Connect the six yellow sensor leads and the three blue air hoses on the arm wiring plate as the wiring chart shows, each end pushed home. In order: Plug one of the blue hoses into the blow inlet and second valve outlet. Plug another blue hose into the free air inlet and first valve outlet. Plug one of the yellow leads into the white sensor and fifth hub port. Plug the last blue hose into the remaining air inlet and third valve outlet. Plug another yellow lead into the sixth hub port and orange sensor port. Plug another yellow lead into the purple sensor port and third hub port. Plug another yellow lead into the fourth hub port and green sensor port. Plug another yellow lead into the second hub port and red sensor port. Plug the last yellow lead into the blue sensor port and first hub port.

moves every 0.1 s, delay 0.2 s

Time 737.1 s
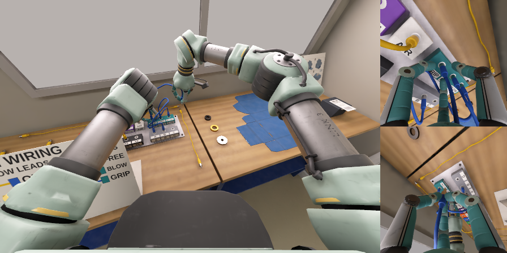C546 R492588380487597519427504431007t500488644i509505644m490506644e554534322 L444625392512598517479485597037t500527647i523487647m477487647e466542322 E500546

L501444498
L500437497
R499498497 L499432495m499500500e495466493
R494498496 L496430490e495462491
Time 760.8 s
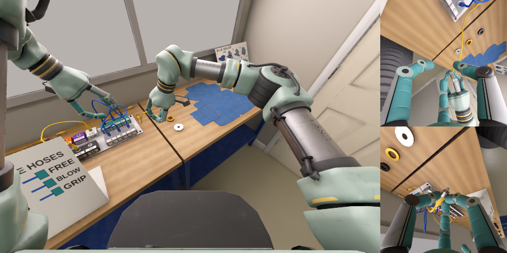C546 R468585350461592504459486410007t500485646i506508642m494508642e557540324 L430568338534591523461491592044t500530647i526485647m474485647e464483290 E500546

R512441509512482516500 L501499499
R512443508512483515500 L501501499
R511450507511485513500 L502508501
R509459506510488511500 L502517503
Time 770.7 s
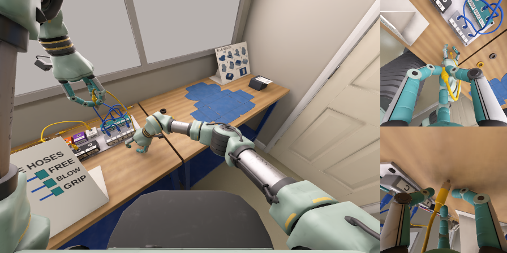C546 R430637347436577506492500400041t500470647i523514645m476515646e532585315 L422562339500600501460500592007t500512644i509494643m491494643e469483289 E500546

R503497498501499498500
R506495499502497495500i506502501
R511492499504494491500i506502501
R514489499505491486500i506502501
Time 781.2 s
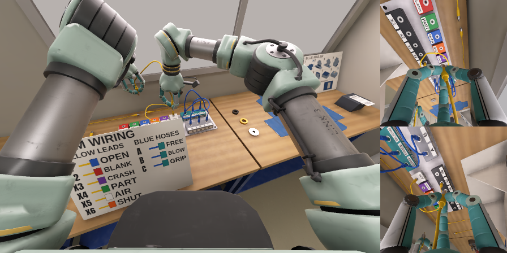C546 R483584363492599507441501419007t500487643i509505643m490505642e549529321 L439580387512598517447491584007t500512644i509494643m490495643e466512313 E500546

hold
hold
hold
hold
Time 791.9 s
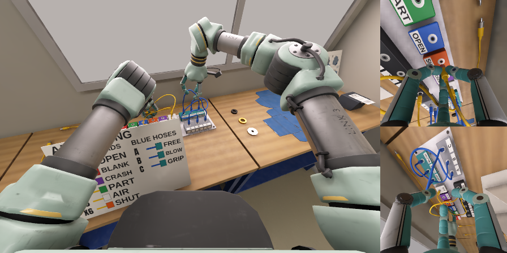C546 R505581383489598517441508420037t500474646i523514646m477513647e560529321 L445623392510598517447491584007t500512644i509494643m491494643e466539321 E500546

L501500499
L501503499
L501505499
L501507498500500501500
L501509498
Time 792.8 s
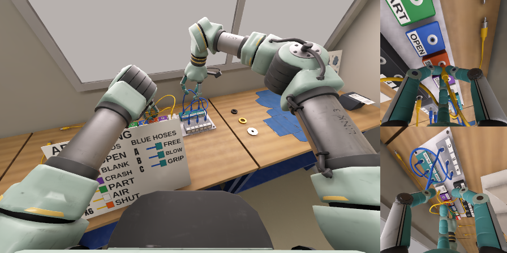C546 R505581383489598517441508420037t500474646i523514646m477513647e560529321 L445627393509598517447490584007t500512644i509494643m491494643e466542322 E500546

L500514498
hold
L501511499e499516501
L501504499
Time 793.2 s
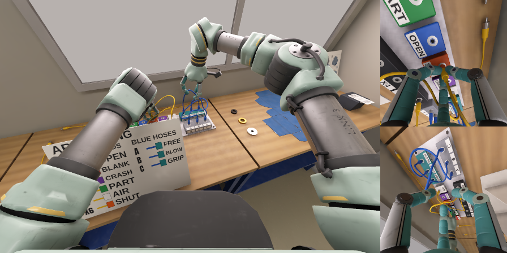C546 R505581384489598518441508420037t500474646i523514646m477513647e559529322 L444629394509598518447490584007t500512644i509494643m490494643e465544323 E500546

L501500498
L501498498
L501496498
hold
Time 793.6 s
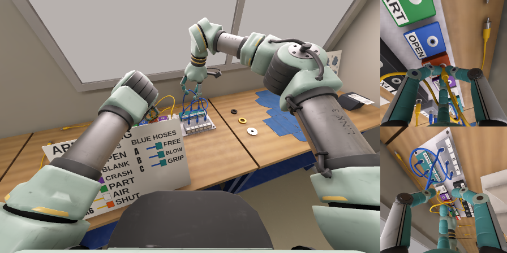C546 R505581384489598517441508420037t500474646i523514646m477513647e559529322 L445629393509598517447490584007t500512644i509494643m491494643e466545323 E500546

R500498498
hold
hold
Lt500475483i471518474m529517474
Lt500483490i479513484m521513484
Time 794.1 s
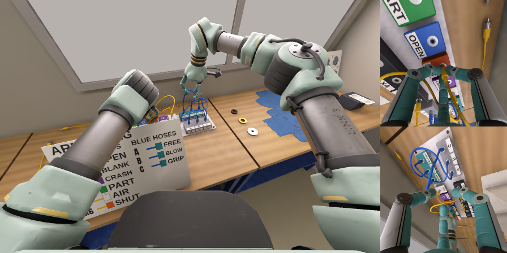C546 R505581383489598517441508420037t500474646i523514646m477513647e560529321 L445629392509598517447490584007t500512644i510494643m491494643e467544322 E500546

Lt500500498i498502497m502502497
Lt500513502i512494503m488493503
Lt500515502i514492503m485492503
Lt500513503i515491504m484491504
Lt500505502i507496502m493496502
Lt500501500i502499500
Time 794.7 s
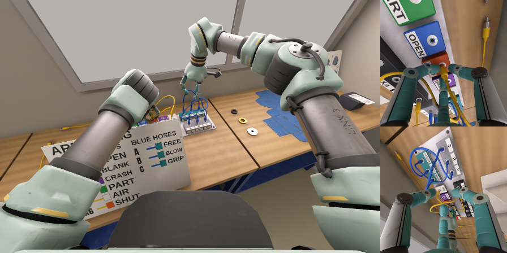C546 R505581383489598517441508420037t500474646i523514646m477513647e560529321 L445628393509598517447490584031t500525646i520489646m480488646e467544322 E500546

Lt500499500i499501500m501501500
hold
hold
L500498498
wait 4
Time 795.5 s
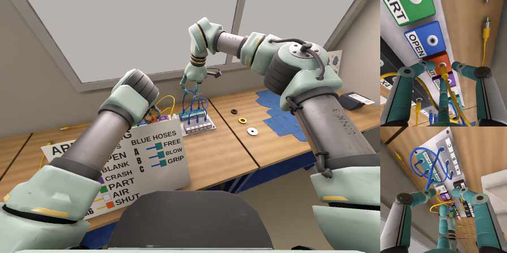C546 R505581383489598517441508420037t500474646i523514646m477513647e560529321 L445628393509598517447490584038t500527647i524487647m476487647e467544322 E500546

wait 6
L499498498
hold
hold
hold
L500499498
hold
hold
hold
hold
L500493498
L500487498
L501475498
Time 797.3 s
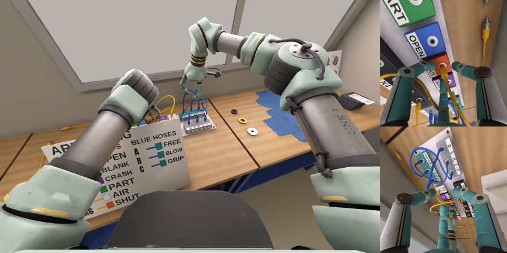C546 R505581383489598517441508420037t500474646i523514646m477513647e560529321 L445628393509598517447490584038t500527647i524487647m476487647e467544322 E500546

L501465498
L501453498
L501445498
L500440498
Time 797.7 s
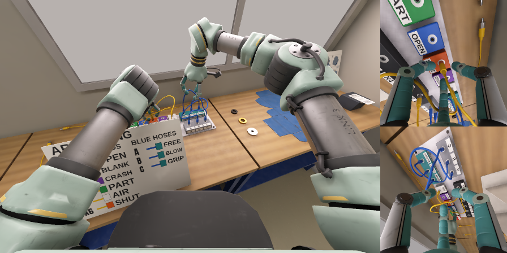C546 R505581383489598517441508420037t500474646i523514646m477513647e560529321 L445621393509598517447490584038t500527647i524487647m476487647e468538321 E500546

L500438497
R501499498501500500500 L500437497
L500438498
L500442498
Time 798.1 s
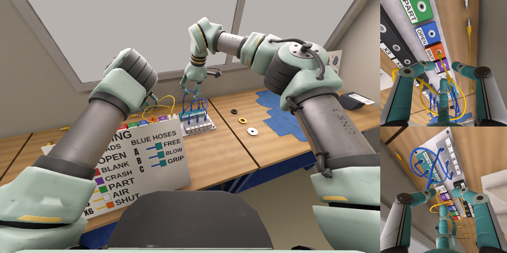C546 R505581383489598517441508420037t500474646i523514646m477513647e560529321 L445604393509598517447490584038t500527647i524487647m476487647e469529319 E500546

L500449498
L500460498
L501471498
L500482498
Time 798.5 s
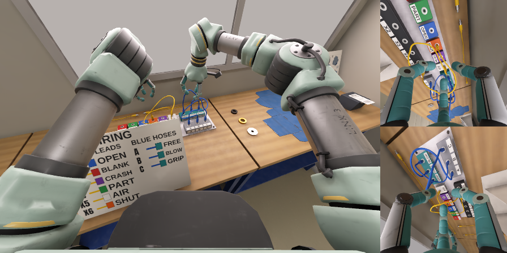C546 R505581383489598518441508420037t500474646i523514646m477513647e560529321 L445586393509598517447490584038t500527647i524487647m476487647e467521317 E500546

hold
hold
hold
hold
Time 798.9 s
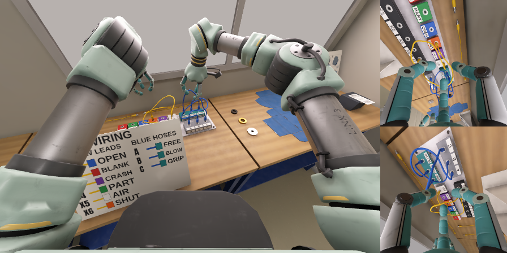C546 R505581383489598518441508420037t500474646i523514646m477513647e560529321 L445581393509598517447490584038t500527647i524487647m476487647e466520316 E500546

R500498497500499501500t500496500i504502500m497502500 L498498496500497500500t500496500i497502500m504502500
R499497495500498501500 L495499494499494499500t500492497i490505496m510505496
R498495493500497501500 L489499490499488499500t500497500i497501500m503501500e496499501
R497493490500496501500 L484499487498483498500t500492497i490506496m510506496
R496492488499495501500 L480498484498479498500t500502501i503499501m497499501
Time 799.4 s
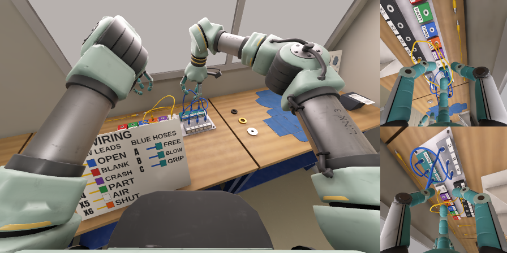C546 R505581383488598518442508419043t500470646i526515646m475515647e561529321 L444581392509598517444491582027t500522645i518489645m482490645e467519316 E500546

R496491486499494501500 L477498482498476498500i503498501m497498501
R495491486499493501500 L475499480498474498500i505497502
R495491486500493501500 L475499480497473498500
R495491485500493501500 L474499480497473498500
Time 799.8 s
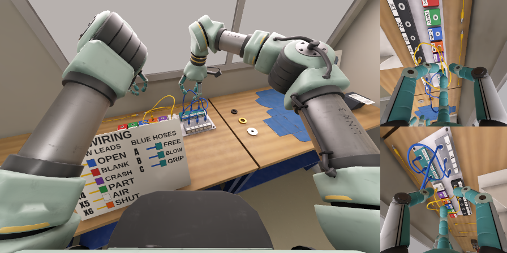C546 R504579380486598517446507416045t500470646i527516646m474515647e563527320 L437581388507598517427494568028t500522646i519489646m481489646e467517315 E500546

R495491485500493501500 L474499481497473498500
R495491485499493501500 L474499480498473498500
R495491486499493501500 L474499480498473498500
R495490486499493502500 L474498480499474498500
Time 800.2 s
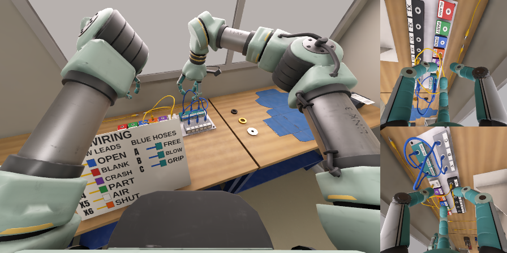C546 R502577376484598515453506412045t500470646i527516646m474515647e564526320 L429581382505599516410497544030t500523646i520489646m480488646e468517315 E500546

R495490486500493502500 L474499480499473498500
R495490485500494502500 L474499481499473498500e492502503
R495491485500493501500 L475499481499473498500
R495491485500493501500 L474498481499473498500
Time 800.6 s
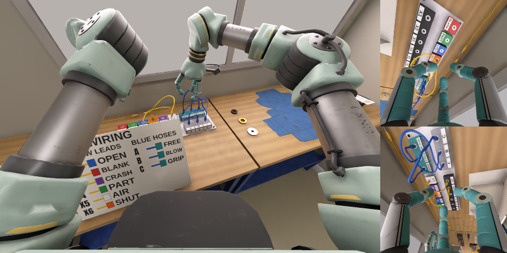C546 R500574372482597513459505409045t500470646i527516646m474515647e566525319 L421581376503599516401500517030t500523646i520489646m480488646e467517315 E500546

R495491485500493501500 L474498480499473498500
R495491486500493502500 L474499480499473498500
R495491486500494502500 L475499480499473498500
R495491486500494502500 L475499481499473498500
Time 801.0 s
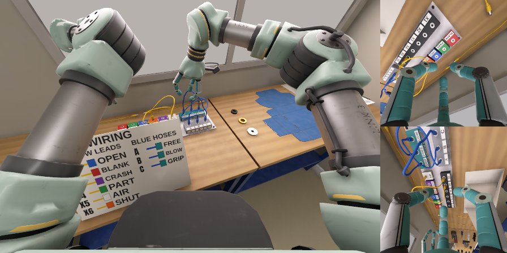C546 R498571368480597512466504406045t500470646i527516646m474515647e567523319 L413581371501599515401503488030t500523646i520489646m480488646e466517315 E500546

R495491486500493502500 L474498481499473498500
R495491485500493502500 L474498481500473498500
R495491485500493502500 L474499481500473499500
R495491485500493502500 L474499481500474499500
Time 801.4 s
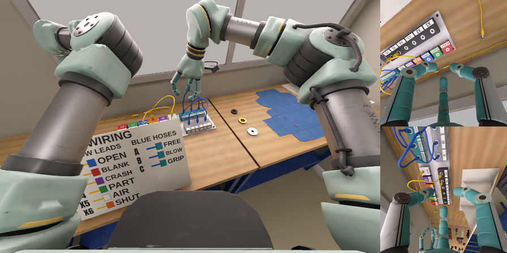C546 R496569363476597510474504404045t500470646i527516646m474515647e569522318 L404581365499599514410505456030t500523646i520489646m480488646e463518316 E500546

R495490486500493502500 L475499480500474499500
R495491486500493501500 L475498480501473498500e486505504
R495491486500494501500 L475498480501473499500e486505504
R495491485500494502500 L474499481501473499500
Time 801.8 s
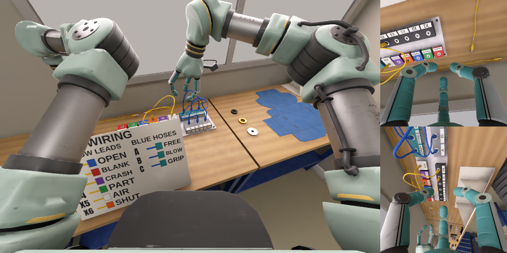C546 R495566360474596509480503402045t500470646i527516646m474515647e570521318 L397581360496599513424506436030t500523646i520489646m480488646e460520318 E500546

R495491485500493502500 L474499481501473499500
R496490486500493502500 L474499481501473498500
R496491486500493502500 L475498481501473498500
R496491486500494502500 L475498481501473499500
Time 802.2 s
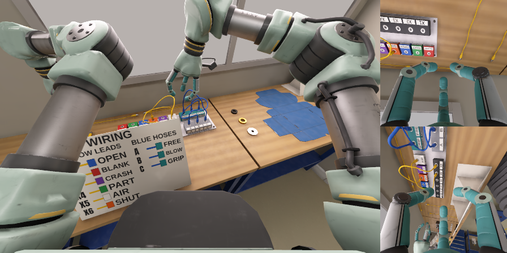C546 R493564356472596507487503401045t500470646i527516646m474515647e570520317 L389581354494599513446508416030t500523646i520489646m480488646e456521319 E500546

R495491485501493502500 L475499480501473499500
R495490486501493502500 L475499480502473499500
R495490486501493502500e500503501 L474498480502473499500
R495491486500494502500 L475498481502473499500
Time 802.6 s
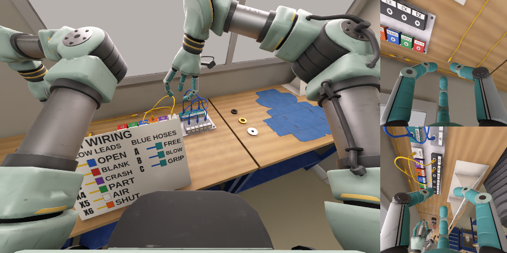C546 R491561352470595505494503400045t500470646i527516646m474515647e571520317 L380581349492599512472509404030t500523646i520489646m480488646e452524320 E500546

R496491486500494502500 L474499481502473499500
R496491486500494502500 L475499481502473499500
R496491485501493502500 L475499481503473499500e480509502
R496491485501493503500 L475498480503473499500e480508501
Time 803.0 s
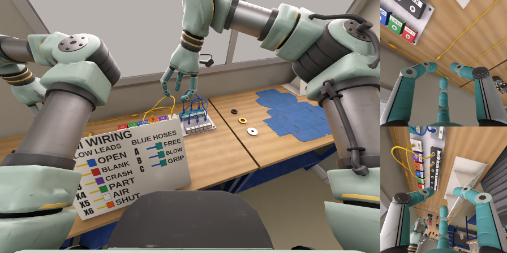C546 R490559348467594503501504400045t500470646i527516646m474515647e571520317 L372581343490599512501512401030t500523646i520489646m480488646e446527321 E500546

R496491485501493503500 L475498480503473499500e479509501
R496491485501494503500 L475498480503474500500e480510501
R495491485501494502500 L475498481503474500500
R495491486501494502500 L475498481503474500500
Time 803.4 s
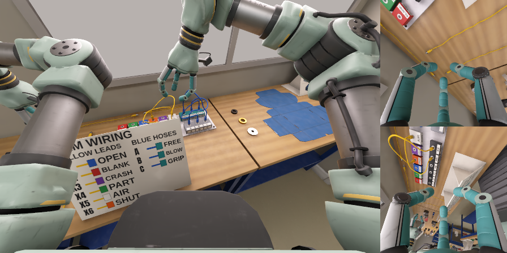C546 R488556344465594502508505400045t500470646i527516646m474515647e572519317 L364581337488599511530514406030t500523646i520489646m480488646e440529321 E500546

R495491486501493502500 L475498481503473499500
R496491486501493502500 L475498481503473499500
R496491486501493503500 L475498481504473499500
R496490486501494503500 L475499481504473500500
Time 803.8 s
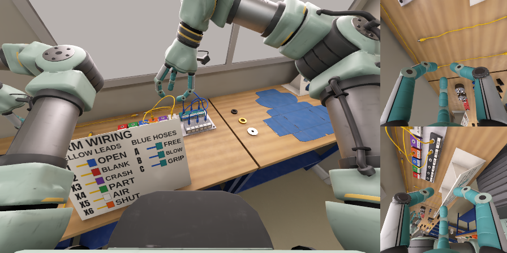C546 R486554340463593500514506401045t500470646i527516646m474515647e572519317 L356581332485598510555517418030t500523646i520489646m480488646e433532321 E500546

R496491486501494503500 L476498481504473500500
R496491486501494502500 L477498481504475500500
R497492487501494502500 L478498483504477500500
R497493489501495502500 L483498486503482500500
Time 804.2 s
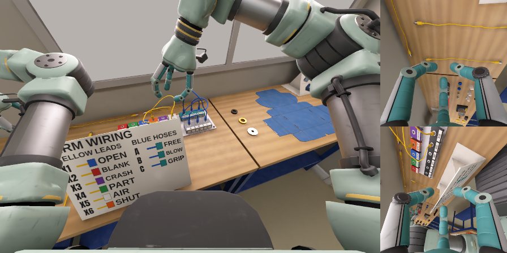C546 R484552336460592499521508402045t500470646i527516646m474515647e572518316 L348581326483598510576519438030t500523646i520489646m480488646e426535320 E500546

R498495492 L487499489502486500500
R500497495500498501500
R501498497
L500498498
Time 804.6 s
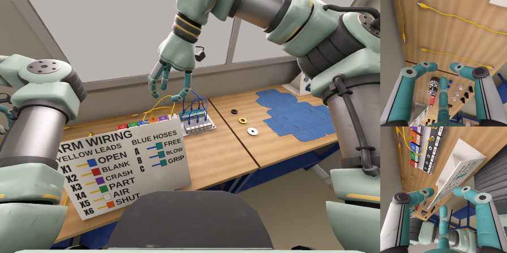C546 R483550333459591498525509404045t500470646i527516646m474515647e572518316 L342581322482598509587520455030t500523646i520489646m480488646e421538319 E500546

hold
hold
B501497495
B506487482
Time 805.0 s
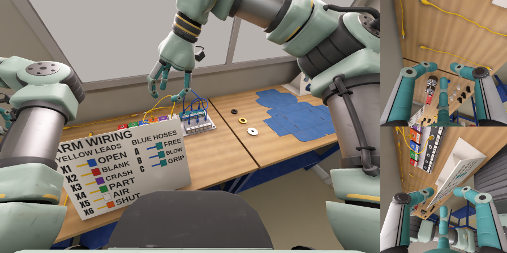C546 R483550333458591497526509404045t500470646i527516646m474515647e572518316 L342581322481598509588521457030t500523646i520489646m480488646e421538319 E500546

B511474464
B515463448
B517457439
B518456439
